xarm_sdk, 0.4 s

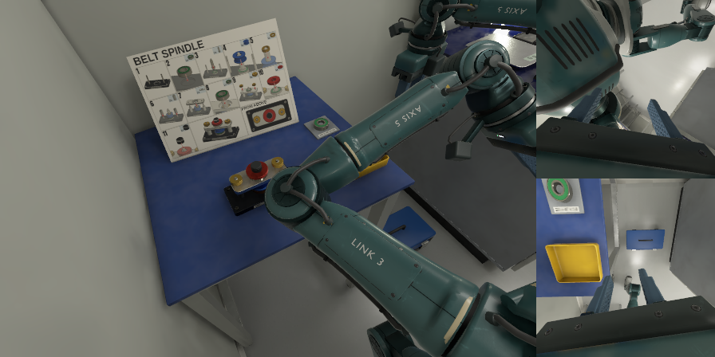R 569 -14 141, 1 0 -100, 34 -94 0, 44. L 229 -8 212, -69 -44 -58, 72 -39 -57, 78. Base. Camera 119 432 545, 63 -10 -77, -29 -95 -11
right.set_servo_cartesian([569.4, -14.1, 140.9, 179.9, -0.5, 19.9])
right.set_gripper_position(337)
left.set_servo_cartesian([229.5, -7.6, 211.9, -135.2, 35.7, 92.1])
left.set_gripper_position(603)
base.move(0.0, 0.0, 0.0)

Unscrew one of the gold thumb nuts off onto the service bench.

right.set_servo_cartesian([569.3, -14.3, 140.7, 179.9, -0.5, 19.9])
left.set_servo_cartesian([258.6, -13.0, 169.8, -162.9, 21.6, 67.7])
base.move(-0.1, 0.1, 0.0)
